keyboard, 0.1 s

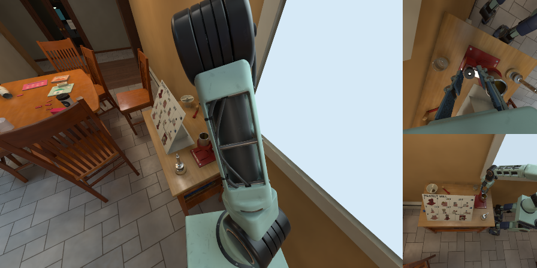R 75 537 488, -1 100 -1, -38 -2 -93, 41. Base. Head -8 48. Camera 699, 0 74 67, 100 0 0

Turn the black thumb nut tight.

> f1 q12
